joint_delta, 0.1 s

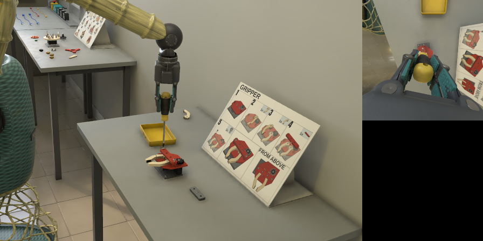R joints 165 0 9 100 -2 -64 100, 687 -144 239, 0 1 -100, 100 -2 0, 31. Torso joints 404. Base. Camera 626 -1440 769, 8 91 -41, 100 -6 7

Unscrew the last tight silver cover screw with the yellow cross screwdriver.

R501475479504528506562470 B500500500
